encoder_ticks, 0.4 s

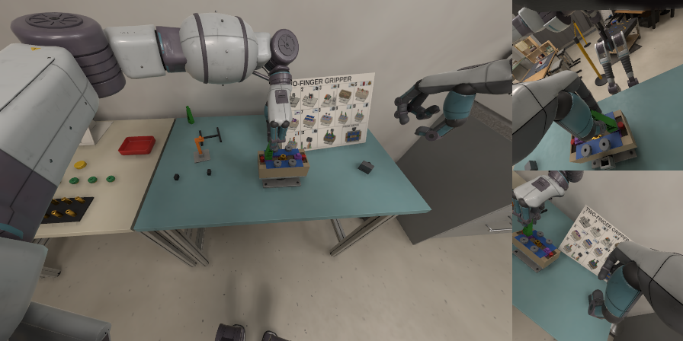R joints 124 77 -84 125 84 -66 25, 613 -298 300, 0 0 -100, 90 43 0, 13, tips 24 34 133, 26 82 135, 9 54 93. L joints 121 29 -99 88 133 -94 -100, 632 40 186, -6 4 -100, 93 36 -4, 6, tips 22 -38 153, 24 -73 155, 9 -56 79. Torso joints 458. Base. Head 11 51. Camera 201 14 561, 62 12 -77, 18 -98 0
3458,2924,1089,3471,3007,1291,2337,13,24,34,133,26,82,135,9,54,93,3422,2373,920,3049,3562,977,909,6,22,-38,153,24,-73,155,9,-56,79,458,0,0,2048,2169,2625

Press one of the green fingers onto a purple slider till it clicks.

3459,2924,1090,3471,3007,1291,2337,14,24,34,133,25,82,135,9,54,93,3421,2374,919,3051,3561,979,909,8,22,-38,153,24,-74,155,9,-56,78,458,0,0,2048,2169,2625
